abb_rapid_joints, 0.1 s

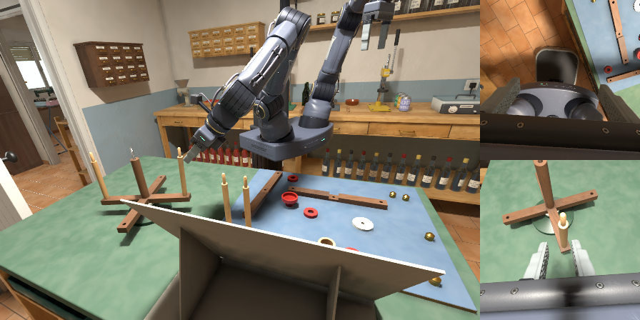R joints -2 36 -76 94 -23 52 -82, 193 -645 210, -56 -42 -71, -59 80 0, 32. L joints -46 27 2 59 -15 109 45, 378 -8 469, 0 0 -100, 0 -100 0, 110. Torso joints 592. Base. Camera 766 -880 459, -74 53 -42, 61 79 -7
T_ROB_R: MoveAbsJ [-1.6,36.0,-75.8,93.8,-22.8,52.3,-81.7], vmax, fine, tool0;
T_ROB_R: g_MoveTo 31.7;
T_ROB_L: MoveAbsJ [-45.9,26.8,2.0,59.3,-15.0,108.5,44.8], vmax, fine, tool0;
T_ROB_L: g_MoveTo 110.0;
Set_torso [591.9];
Set_base [0.0,0.0,0.0];

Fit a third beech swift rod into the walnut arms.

T_ROB_R: MoveAbsJ [-9.6,37.0,-77.5,93.2,-22.3,57.0,-80.6], vmax, fine, tool0;
T_ROB_R: g_MoveTo 35.7;
T_ROB_L: MoveAbsJ [-45.9,26.9,2.0,59.1,-15.0,108.6,44.9], vmax, fine, tool0;
